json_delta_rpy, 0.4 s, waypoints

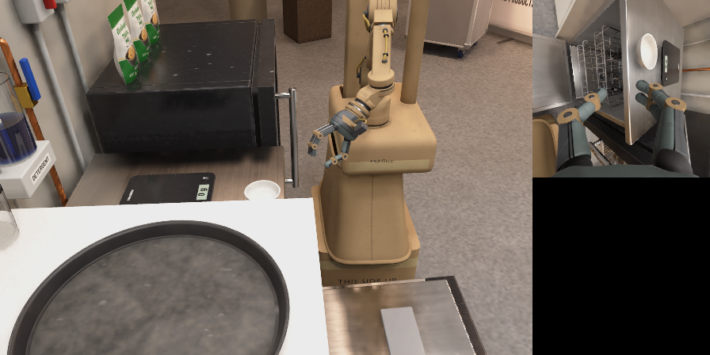R 431 -188 787, 41 -65 -64, 0 -70 71, 37, tips 0 -26 122, 10 25 123, -10 25 123. Camera 1398 -267 1413, -82 -5 -57, -2 100 -6

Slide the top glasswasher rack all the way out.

{"arm": {"position": {"x": -0.1, "y": -1.0, "z": -100.3}, "grip": 0.36, "thumb": {"thumb_x": 0.0, "thumb_y": 0.0, "thumb_z": 0.1}, "index": {"index_x": 0.0, "index_y": -0.1, "index_z": 0.3}, "middle": {"middle_x": 0.0, "middle_y": -0.1, "middle_z": 0.3}}}
